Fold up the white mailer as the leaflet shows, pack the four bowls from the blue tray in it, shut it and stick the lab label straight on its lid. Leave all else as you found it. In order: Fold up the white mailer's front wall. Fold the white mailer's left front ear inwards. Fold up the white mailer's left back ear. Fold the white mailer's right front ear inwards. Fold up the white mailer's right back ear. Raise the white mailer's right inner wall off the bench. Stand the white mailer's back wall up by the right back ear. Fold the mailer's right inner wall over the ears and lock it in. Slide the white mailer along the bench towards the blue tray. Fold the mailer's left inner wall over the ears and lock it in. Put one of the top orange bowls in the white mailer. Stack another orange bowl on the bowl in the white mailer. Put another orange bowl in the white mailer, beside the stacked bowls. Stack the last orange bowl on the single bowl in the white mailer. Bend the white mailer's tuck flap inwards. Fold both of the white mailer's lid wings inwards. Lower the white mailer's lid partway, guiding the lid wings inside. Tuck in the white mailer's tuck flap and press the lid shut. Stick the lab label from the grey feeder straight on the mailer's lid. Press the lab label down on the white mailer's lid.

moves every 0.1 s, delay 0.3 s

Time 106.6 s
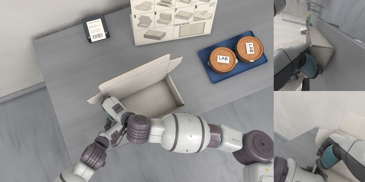C579 R464738273474596496448490585013t521542653i530575655m506574654e606704236 L467761269475573563408502460009t521456652i529427654m506427652e398711130

R500519499 L500501500
R500512500 L499501500
R501511500m499500500 L499500499
R501514500 L499501499
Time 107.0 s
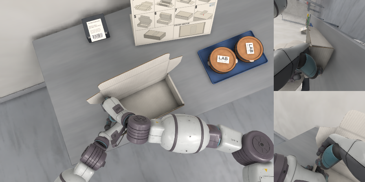C579 R464742272474596496448490585013t521542653i530575655m506575654e606706235 L467761269475573563408502460009t521456652i529427654m506427652e398711130

R500517501 L499501500
R500519501t498499501e501505498 L499501500t505481493i500516494m500504499
R500522501 L499501500
R500525501 L499502500t505481494i500514495m500504499
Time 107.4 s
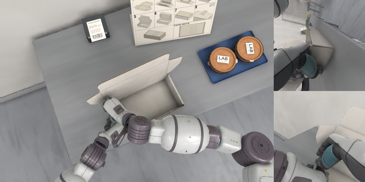C579 R464743272473596496448490585012t523543652i530575655m505575654e606707235 L466762269474573563408502460006t521455651i529429653m506428652e398711129

R500528502t497496502
R499530503t496494502 L499502500i499515494m500505498
R499529503t495493502 Lt506480493i499517494m500506498
Rt494492502
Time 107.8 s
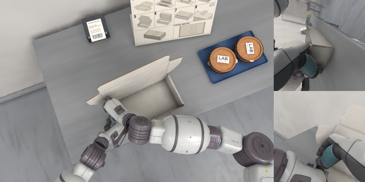C579 R465744271473596495448490585009t524546652i530575655m505575654e607707235 L466762268474573564408502460004t521454651i530430654m506429652e398711129

Rt493490503
Rt493489503m501500500
Rt492488503 Lt505484495i500513495m500505498
R498529503t492487503 L500501502t502495498i500505498m500502499
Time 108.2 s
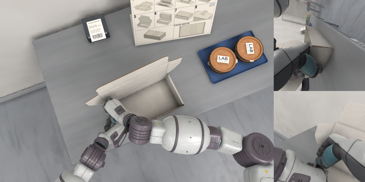C579 R465745271473596495448490585008t525547652i530575655m505575654e607708235 L466762268474573564408502460004t520454652i530429654m506429653e398711129

R499531503t492486503 Lt500501500i500499500m500500499
R499534503t492486503 L500500502m500499500
R499535503t492485503 Li500499500
R499536503t492484503 Lt500500499i500499500m500498500
